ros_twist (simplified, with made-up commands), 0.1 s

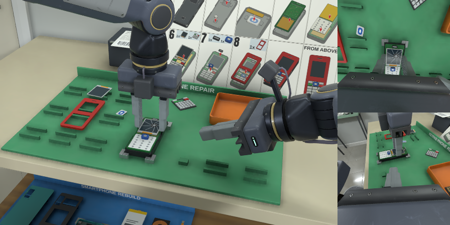R 494 107 60, -21 86 -45, 97 24 0, 0. L 480 233 38, 1 0 -100, 40 -91 1, 39. Camera -16 -212 468, 66 53 -52, 64 -77 2

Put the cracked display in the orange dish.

right_twist: {linear: {x: 0.000, y: 0.000, z: 0.000}, angular: {x: 0.00, y: 0.00, z: 0.00}}
right_gripper: {position: 0.001}
left_twist: {linear: {x: 0.000, y: -0.001, z: 0.015}, angular: {x: 0.00, y: 0.00, z: 0.00}}
left_gripper: {position: 0.035}
